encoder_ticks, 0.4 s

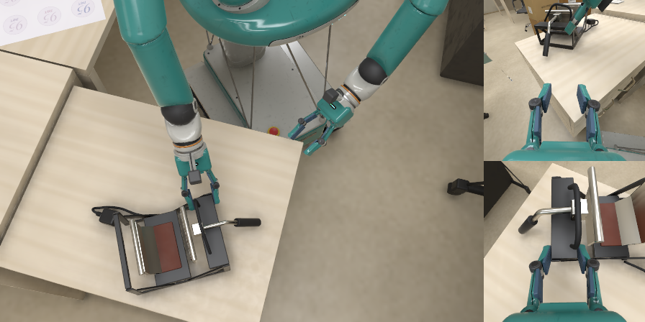R joints 43 33 121 -16 -22 162, 473 -475 82, 61 -16 -78, -25 -97 0, 45. L joints -19 72 104 120 44 -9, 462 -202 74, 17 -89 -42, -98 -13 -12, 46. Torso joints 532. Camera 759 -539 1079, -30 18 -94, 50 87 0
2532,2423,3430,1865,1795,3896,45,1834,2872,3234,3409,2551,1945,46,532

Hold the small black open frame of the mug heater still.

2516,2392,3572,1849,1717,3836,35,1835,2871,3238,3410,2553,1942,46,532
